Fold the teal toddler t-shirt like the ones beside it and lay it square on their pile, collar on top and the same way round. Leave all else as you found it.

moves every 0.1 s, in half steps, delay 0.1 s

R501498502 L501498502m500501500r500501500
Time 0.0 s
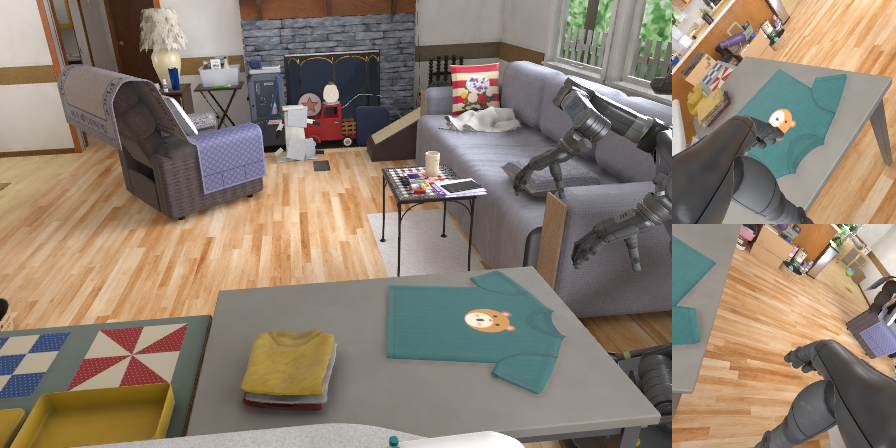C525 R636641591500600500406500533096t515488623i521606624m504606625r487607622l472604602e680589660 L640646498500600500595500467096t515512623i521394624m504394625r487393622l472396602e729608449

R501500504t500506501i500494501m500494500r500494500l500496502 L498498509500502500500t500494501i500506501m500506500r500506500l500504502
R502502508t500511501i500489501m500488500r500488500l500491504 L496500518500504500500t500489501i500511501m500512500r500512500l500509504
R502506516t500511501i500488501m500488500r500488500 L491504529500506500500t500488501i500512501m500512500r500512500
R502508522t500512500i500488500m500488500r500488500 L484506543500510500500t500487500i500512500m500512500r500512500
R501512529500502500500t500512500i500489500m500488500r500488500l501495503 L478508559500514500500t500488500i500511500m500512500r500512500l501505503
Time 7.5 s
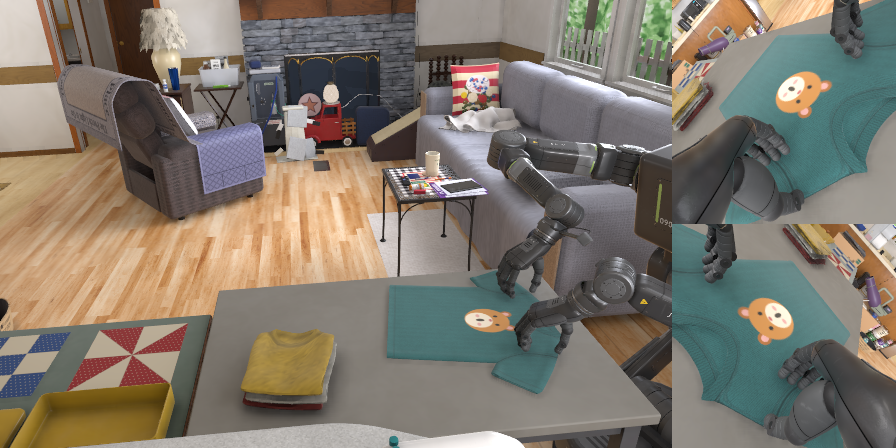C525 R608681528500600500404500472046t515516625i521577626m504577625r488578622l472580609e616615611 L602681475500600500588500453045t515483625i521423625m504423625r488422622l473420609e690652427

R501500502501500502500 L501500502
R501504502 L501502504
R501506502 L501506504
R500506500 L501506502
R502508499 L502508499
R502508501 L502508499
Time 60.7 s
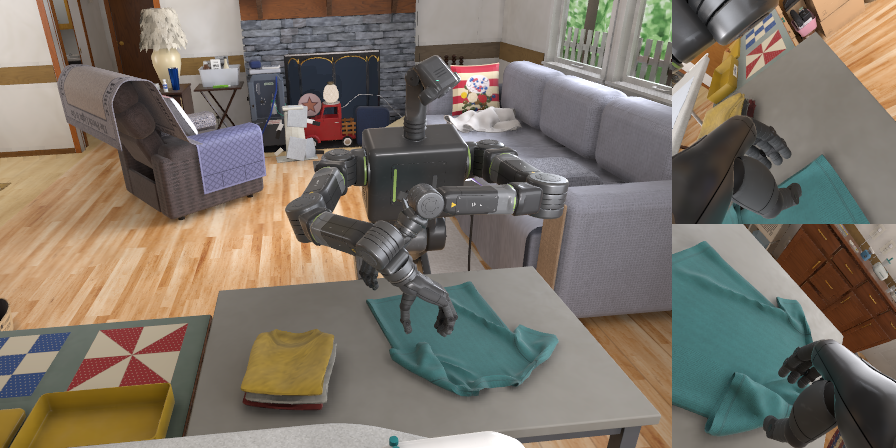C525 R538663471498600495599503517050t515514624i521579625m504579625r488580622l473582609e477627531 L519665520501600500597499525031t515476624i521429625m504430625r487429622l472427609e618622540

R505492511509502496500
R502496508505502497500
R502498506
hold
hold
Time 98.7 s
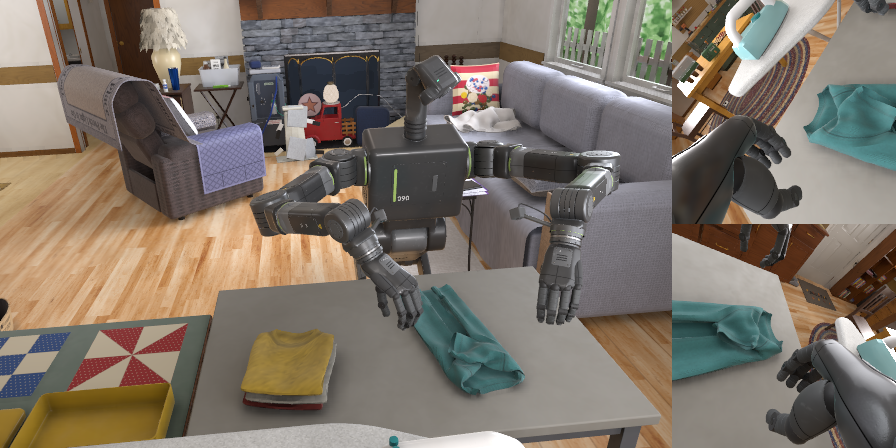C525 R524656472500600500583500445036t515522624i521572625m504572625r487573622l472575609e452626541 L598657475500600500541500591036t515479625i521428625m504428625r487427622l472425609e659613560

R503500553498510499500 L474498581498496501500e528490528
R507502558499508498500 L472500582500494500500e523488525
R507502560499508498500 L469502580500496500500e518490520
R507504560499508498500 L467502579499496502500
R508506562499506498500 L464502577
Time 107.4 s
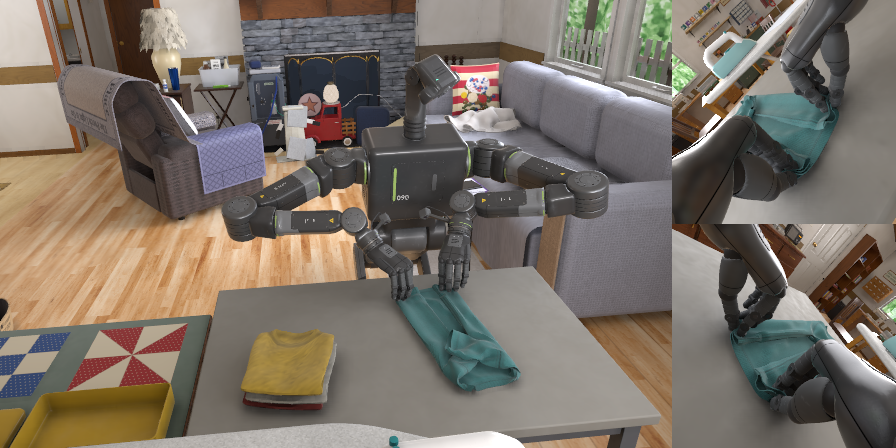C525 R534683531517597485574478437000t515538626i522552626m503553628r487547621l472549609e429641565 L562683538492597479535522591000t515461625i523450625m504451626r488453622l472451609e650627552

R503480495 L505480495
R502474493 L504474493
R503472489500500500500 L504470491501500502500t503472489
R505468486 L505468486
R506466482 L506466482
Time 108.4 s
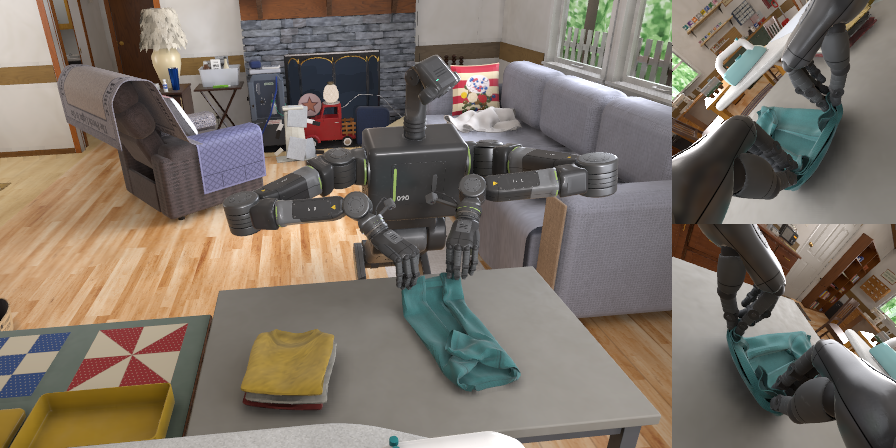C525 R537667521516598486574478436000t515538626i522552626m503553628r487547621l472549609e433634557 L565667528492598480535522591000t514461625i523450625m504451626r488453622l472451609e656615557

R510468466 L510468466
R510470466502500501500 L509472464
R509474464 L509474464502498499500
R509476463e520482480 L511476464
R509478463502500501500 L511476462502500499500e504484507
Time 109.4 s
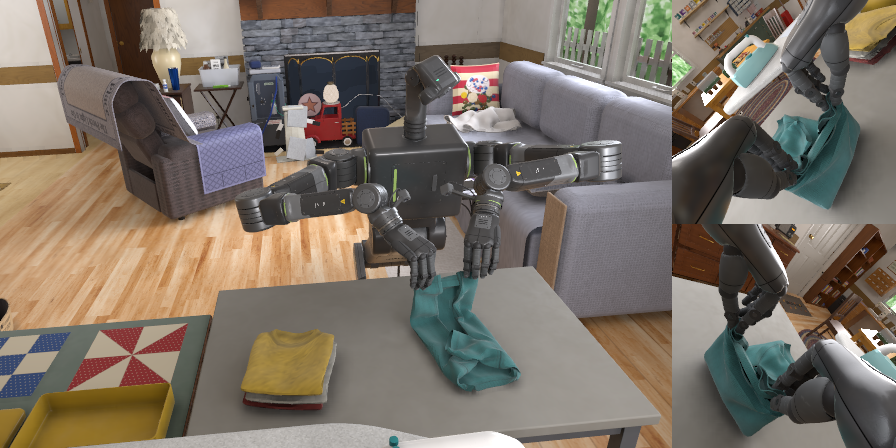C525 R542655499513599491574484435000t515538626i522552626m503553628r487547621l472549609e445627546 L570654506492599485534516592000t514461625i523450625m504451626r488453622l472451609e658608560

R512488458504500501500 L512488458504500499500
R512492458505500503500 L512492458504500501500
R510494458503500503500 L510496458504500501500
R510498458503500503500 L510500458506500500500e487496491
R510502458505500503500 L512502458e487498491
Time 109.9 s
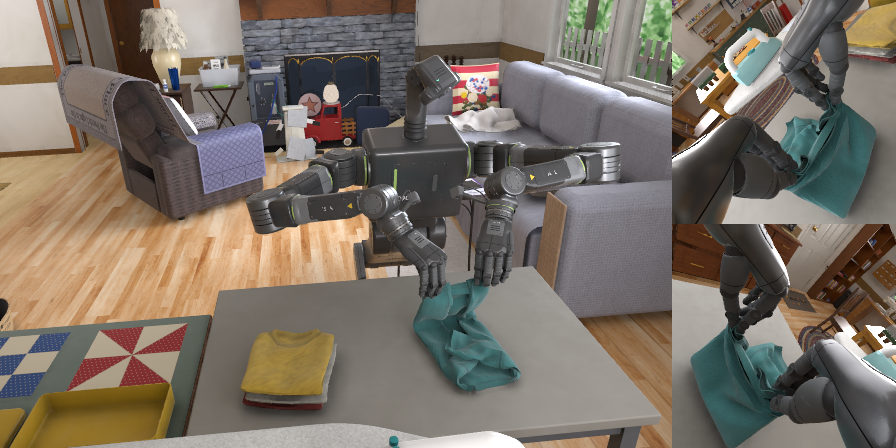C525 R545653487511599495574489434000t515537626i522552626m503553628r487547621l472549609e453626540 L573653494492599491535511593000t514461625i523450625m504451626r488453622l472451609e656608558

R512504458 L512504460504500499500
R512508458503500503500 L510508460506500498500
R510510458505500503500 L510508458506500500500
R510512460505500503500 L510512458506500500500
R511514462505500503500 L511514462506500498500
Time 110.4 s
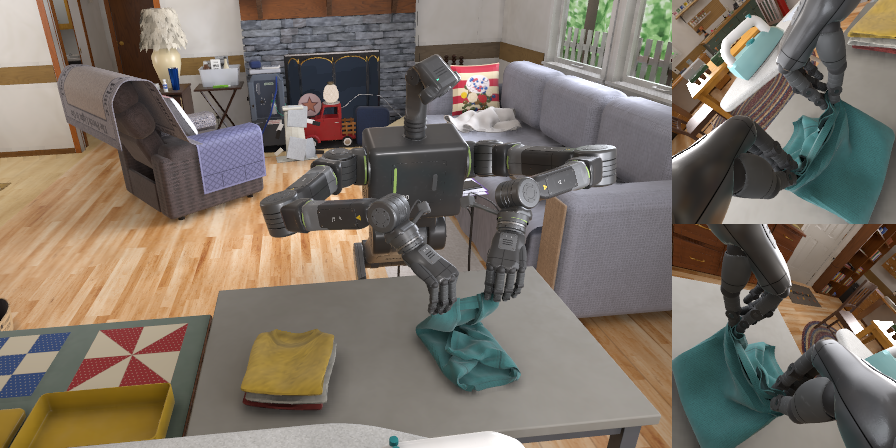C525 R548656475509600500575494434000t515537626i522552626m503553628r487547621l472549609e463626536 L576656483493600497535506594000t514461625i523450625m504451626r488453622l472451609e652610555

R509514464505500503500 L509514464504500499500
R508514467503500503500 L508516469504500501500
R507514473503500503500 L507514473504500501500
R505512480 L505510478502500499500
R504510484501500502500 L504510482502500499500
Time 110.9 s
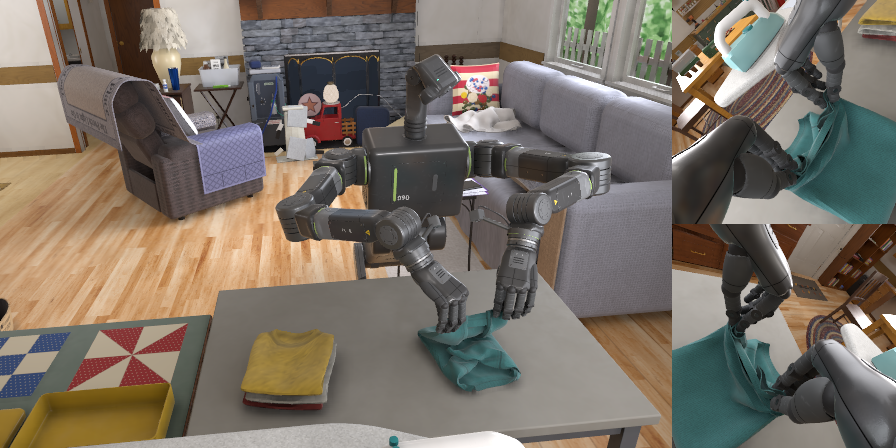C525 R550660467506600504575498434000t515537626i522552626m503553628r487547621l472549609e472627532 L578660474493600501535502594000t514461625i523450625m504451626r488453622l472451609e648613551

R503506489501500502500 L503506489
R500504492 L502502493
L501500498
R501498502
hold
hold
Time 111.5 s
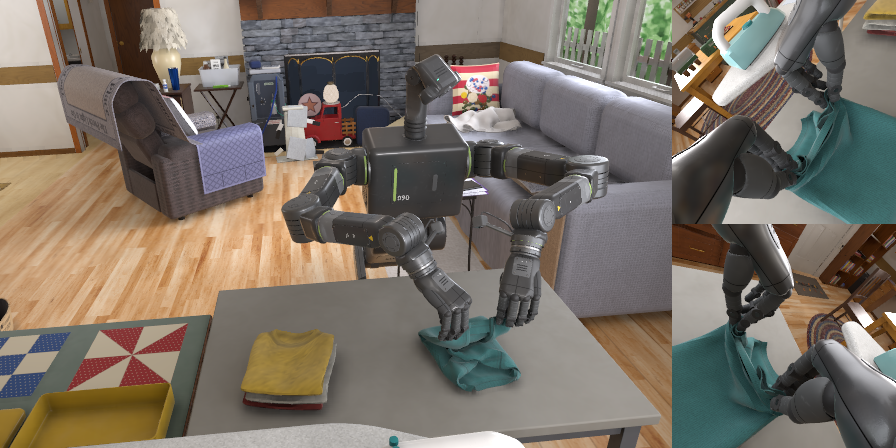C525 R550662465505600505575499434000t515537626i522552626m503553628r487547621l472549609e474627532 L579662472493600502535501594000t514460625i523450625m504451626r488453622l472451609e646615551

hold
hold
L501498502502500499500
R499496502
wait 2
R499498502
hold
R499498502502500499500
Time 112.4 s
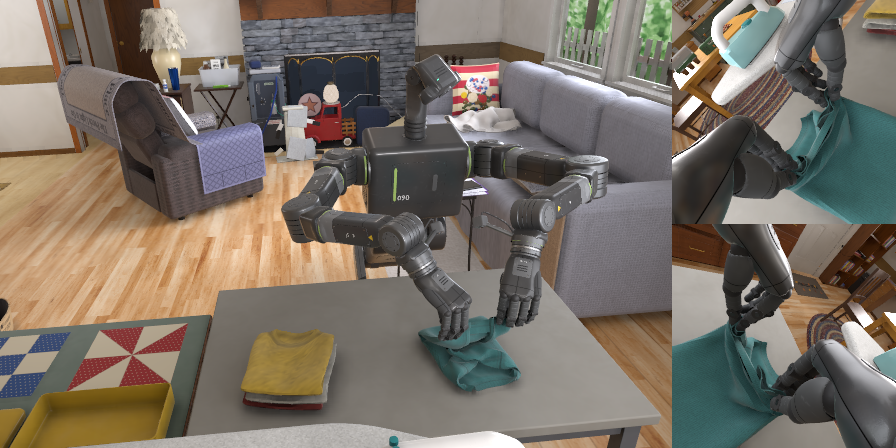C525 R550662465505600505575499434000t515537626i522552626m503553628r487547621l472549609e474627532 L579662472493600503535500594000t514460625i523450625m504451626r488453622l472451609e646615550

hold
hold
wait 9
R501500498 L499500498
R502504491498500501500 L502502493498500499500
R502508485 L503508487
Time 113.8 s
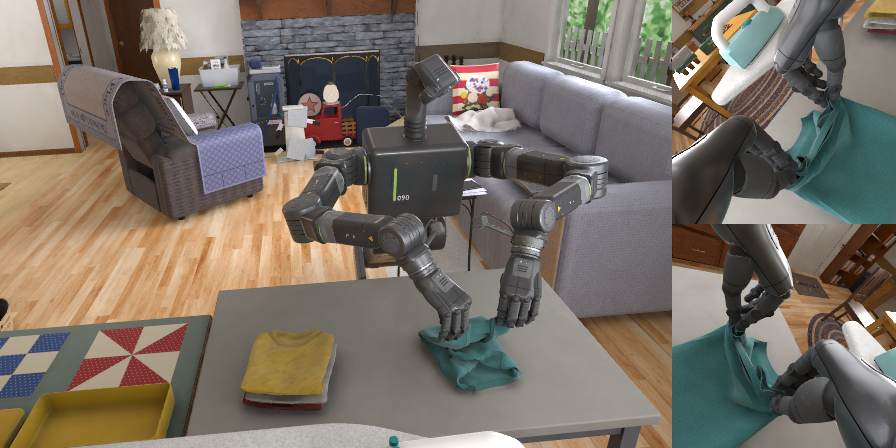C525 R551662464505600505575499434000t515537626i522552626m503553628r487547621l472549609e475628531 L579662471493600502535500594000t514460625i523450625m504451626r488453622l472451609e646615550

R503512481 L505512480e485504491
R506516476498502501500 L504516476498498499500
R506518474 L506516474
R506520476 L506520474
R506520476498500501500 L506520476498500499500
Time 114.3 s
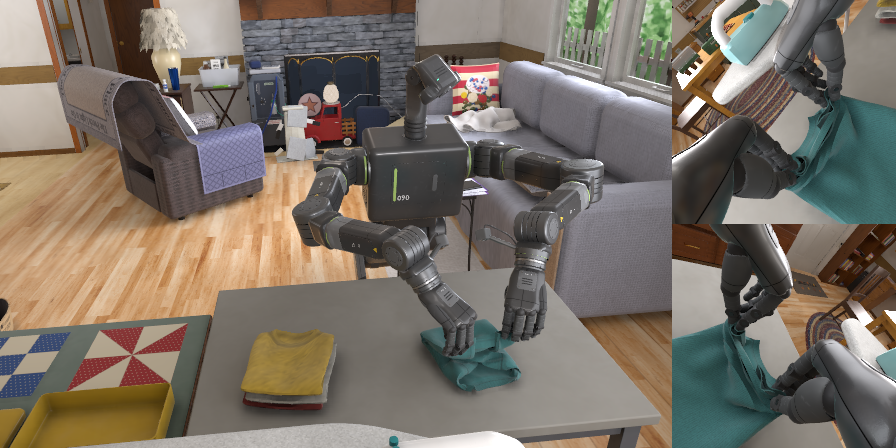C525 R552667457505600504574499433000t515537626i522552626m503553628r487547621l472549609e482629530 L580667464494600501535501594000t514460625i523450625m504451626r488453622l472451609e642617548

R504520476496502501500 L509522477498498499500
R504522476 L509522477
R502524477 L507522478499498498500
R503524479 L507524480
R503522481499502502500 L507522480
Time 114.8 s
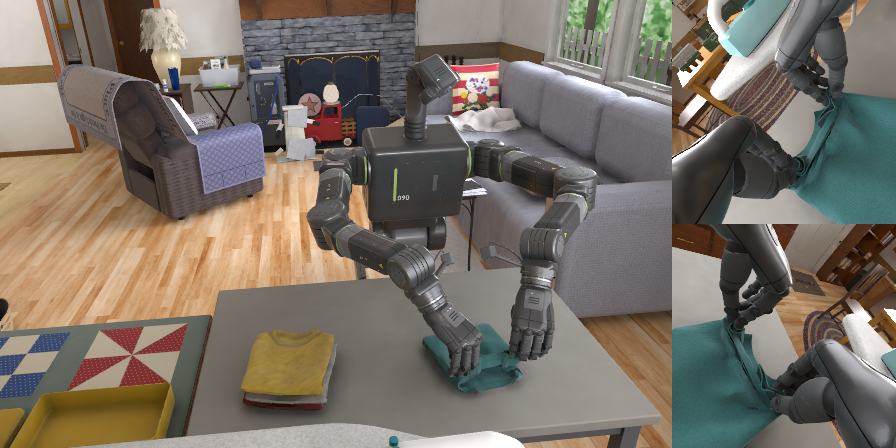C525 R553674450505600503574499433000t515537626i522552626m503553628r487547621l472549609e491632529 L582674457496600500533501594000t514460625i523450625m504451626r488453622l472451609e637622545

R502520483 L508520483499498498500
R501514489 L505514488
R498508494 L503508495
R498502499 L502502499
hold
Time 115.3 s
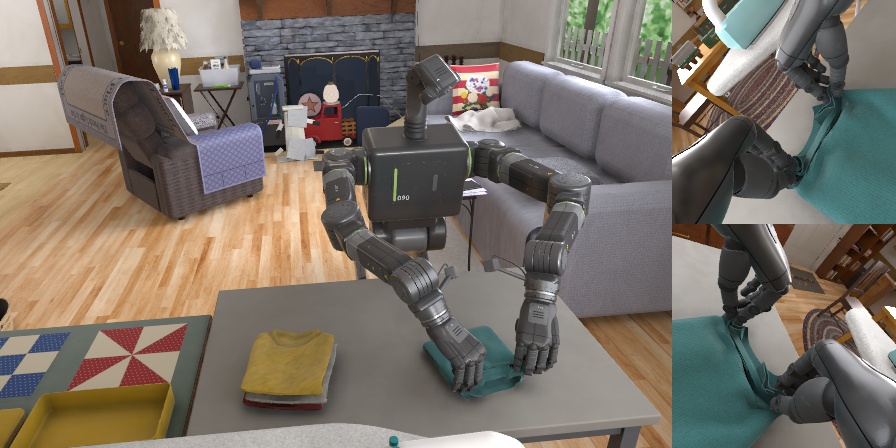C525 R554678446504600503573499432000t515537626i522552626m503553628r487547621l472549609e498632530 L584678454496600500533501595000t514460625i523450625m504451626r488453622l472451609e634624544

L501498502
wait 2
Rt502520492i499491496m501495496r500505501l499505501 Lt503483493i498506498m500502498r499495501l499495501
R499498504t501502497i499508500m501507497r499514501l499512501 Lt502500498i498493500m500489500r500489500l499487501
Rt500489498i499514499m501512499r499517500l500518500 Lt501513499i499484501m500484500r499481500l500480501
Rt500486499i499517500m500513499r501511500 Lt501516500i499483500m501486500r500486500l501486500
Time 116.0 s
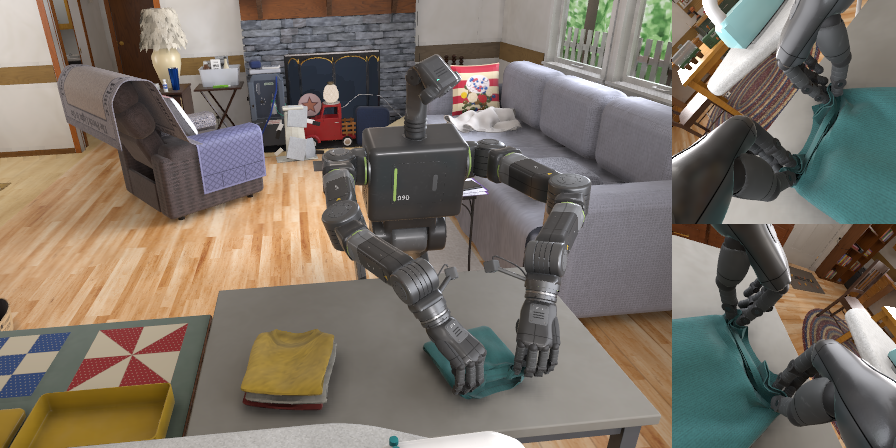C525 R554678446503600503573499432007t515537624i521559626m504559625r486560622l471561610e498632529 L584678454496600500533501595005t515462624i522443626m504441626r487442622l471438610e634625544

Ri500511499m500510500r501509500l501506499 Lt500514500i499487499m500490499r500491500l501494499
Ri500503500l501505499 Lt500506500i499495499r501495500l501496499
Rt500499501m500501500 Lt500501500
hold
Li500501500
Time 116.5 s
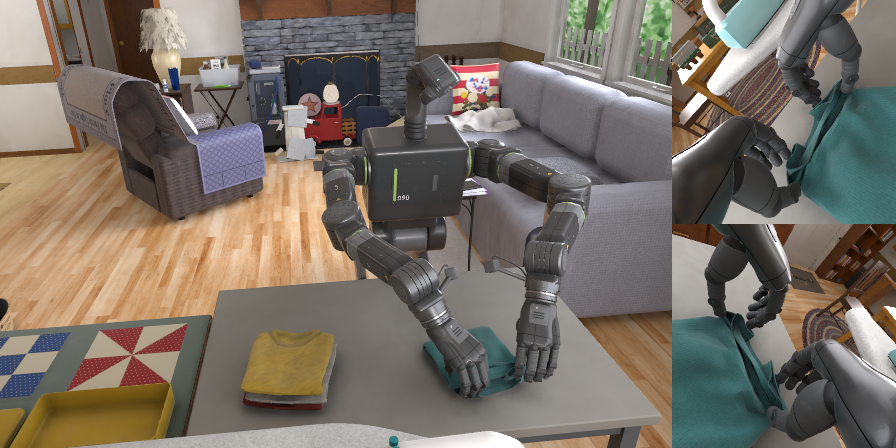C525 R554678446503600503573499432028t515525625i521569626m504568625r487569622l473571609e498632529 L584678454496600500533501595028t515475624i521431625m504432625r488431622l473429609e634624544

hold
hold
hold
L499498502
R499496504 L497498503
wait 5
R499496502498502499500 L500498500496498501500
R498496501493502498500 L503498497494498502500
